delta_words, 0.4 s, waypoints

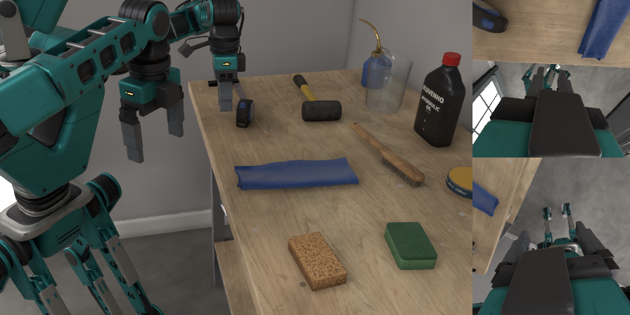R -136 407 703, 0 100 0, -55 0 -84, 94. L -23 473 997, 1 100 -7, 11 -7 -99, 30. Camera 1486, 0 53 85, 100 -1 0

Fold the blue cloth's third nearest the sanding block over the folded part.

done
